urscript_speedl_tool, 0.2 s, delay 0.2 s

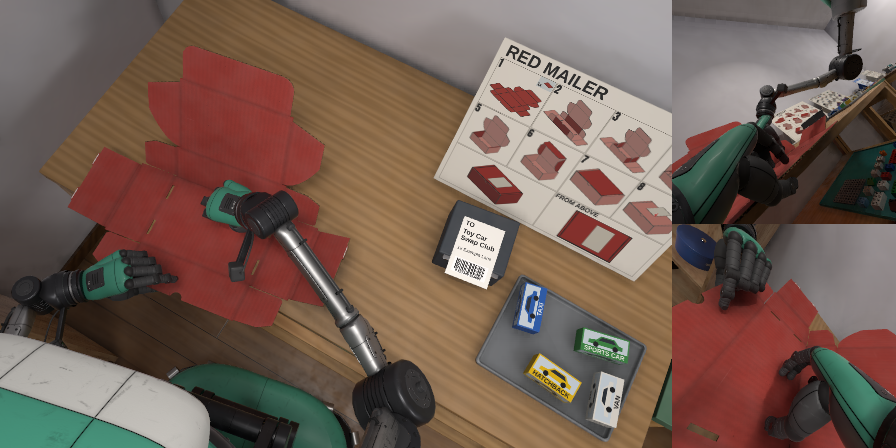R -177 942 347, 5 99 16, -91 -2 40, 59, tips 14 9 125, 23 81 125, 6 84 125, -10 40 67, -21 39 60. L -297 952 231, 79 59 18, -58 81 -13, 11, tips 16 -28 125, 15 -64 126, 6 -44 75, -10 -40 66, -22 -39 59. Base. Camera 960, 1 94 34, 100 -2 0

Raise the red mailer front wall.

speedl(in_tool([0.000, 0.000, 0.000, 0.00, 0.00, 0.00]), a=5) # right
rq_move(91) # right
set_thumb([0.000, 0.000, 0.000]) # right
set_index([-0.001, 0.007, 0.003]) # right
set_middle([0.000, 0.000, 0.000]) # right
set_ring([0.000, 0.000, 0.000]) # right
set_little([0.000, 0.000, 0.000]) # right
speedl(in_tool([-0.030, -0.084, -0.038, 0.05, -0.08, -0.05]), a=5) # left
rq_move(230) # left
set_thumb([0.000, 0.000, 0.000]) # left
set_index([0.000, 0.000, 0.000]) # left
set_middle([0.000, 0.000, 0.000]) # left
set_ring([0.000, 0.000, 0.000]) # left
set_little([0.000, 0.000, 0.000]) # left
set_base([0.000, 0.000, 0.00])
